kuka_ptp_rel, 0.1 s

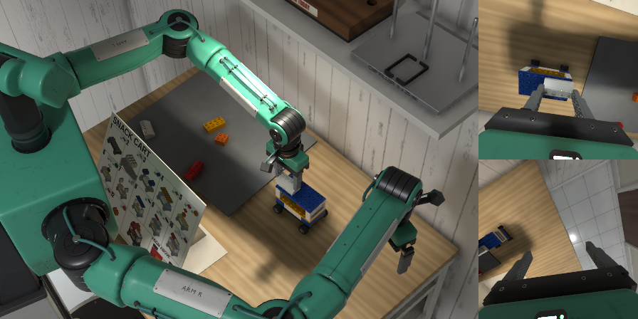R joints 97 55 -94 83 -87 92 -152, 655 -412 321, 0 0 -100, 0 -100 0, 110. L joints 87 9 -106 79 90 -73 -92, 614 -33 148, 0 0 -100, -31 95 0, 56. Torso joints 729. Base. Camera 116 -1002 1580, 22 59 -78, 90 -42 -6

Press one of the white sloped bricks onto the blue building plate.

L: GRIP(46.4)
